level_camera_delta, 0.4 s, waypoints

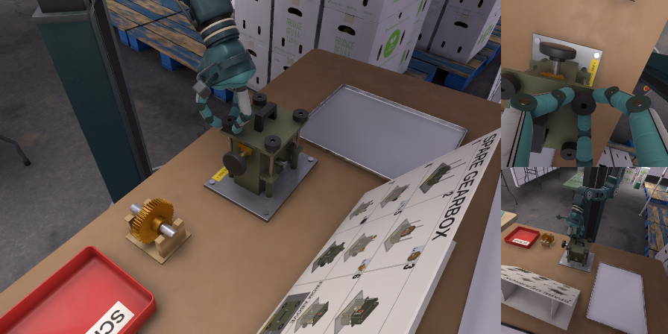R -38 407 538, 0 100 0, -62 0 79, 28, tips 0 -24 152, 18 10 152, -19 11 152. Base. Camera 571, 1 70 71, 100 -1 0

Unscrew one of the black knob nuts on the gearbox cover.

R500498500500490500493t500531482i462479469m538478470 B500500500
